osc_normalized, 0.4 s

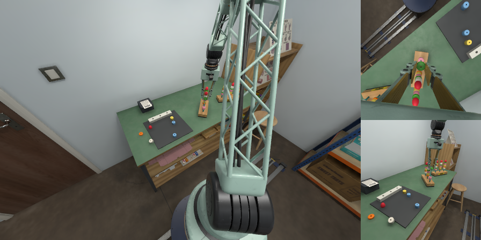R 634 -453 204, 0 0 -100, 71 71 0, 29. Camera 48 167 785, 59 -37 -72, -54 -84 0

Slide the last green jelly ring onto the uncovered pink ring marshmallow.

[0.000, 0.002, -0.050, 0.000, 0.000, 0.000, 0.71]
